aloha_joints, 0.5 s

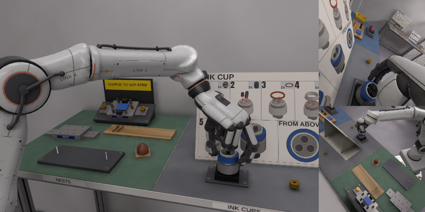R joints 14 17 82 -62 85 54, 626 -267 960, -1 0 -100, 10 -100 0, 62, tips 20 24 177, 34 108 178, 8 108 179, -14 60 80, -31 59 73. Torso joints 326. Camera -6 -560 1350, 72 62 -33, 64 -77 -6
[0.249, 0.290, 1.428, -1.076, 1.490, 0.939, 0.46, 0.020, 0.024, 0.177, 0.034, 0.108, 0.178, 0.008, 0.108, 0.179, -0.014, 0.060, 0.080, -0.031, 0.059, 0.073, 0.326]

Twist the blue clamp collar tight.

[0.405, 0.114, 1.650, -0.510, 0.900, 0.211, 0.47, 0.021, 0.024, 0.177, 0.034, 0.109, 0.178, 0.009, 0.109, 0.178, -0.014, 0.057, 0.093, -0.030, 0.056, 0.081, 0.326]
